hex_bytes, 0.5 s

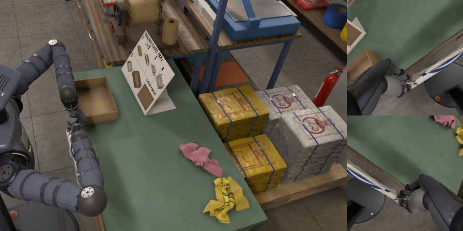R -251 1289 881, -47 87 -18, 81 50 31, 0, tips 15 37 125, 27 48 125, 9 51 126, -10 43 56, -22 42 51. L -338 1289 1106, -47 86 -18, -81 -50 -30, 0, tips 16 -36 125, 25 -50 126, 8 -50 126, -10 -43 56, -22 -42 51. Base. Camera 2270, 8 72 69, 99 -11 0

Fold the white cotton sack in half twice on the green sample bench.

7F8CA483657D7FE7F8FFF8008008008008008008008008008008008008008008007FB353835A797FD7FFFFF800800800800800800800800800800800800800800800800800800
